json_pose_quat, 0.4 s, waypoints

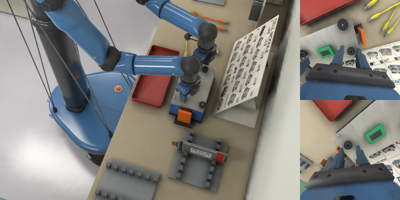R 562 -169 145, 0 0 -100, 45 89 0, 37. L 585 1 145, 0 0 -100, 50 86 0, 37. Base. Camera 704 -1035 1677, -16 46 -87, 95 31 -2
{"right": {"position": [0.562, -0.169, 0.145], "rotation": [0.000, -0.233, -0.973, -0.001], "gripper": 0.037}, "left": {"position": [0.585, 0.001, 0.145], "rotation": [0.000, -0.261, -0.965, -0.001], "gripper": 0.037}, "base": [0.000, 0.000, 0.000]}

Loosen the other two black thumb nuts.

{"right": {"position": [0.587, -0.170, 0.146], "rotation": [0.001, -0.601, -0.799, -0.001]}, "left": {"position": [0.563, 0.003, 0.145], "rotation": [-0.001, -0.632, -0.775, 0.000]}, "base": [0.000, 0.000, -0.001]}
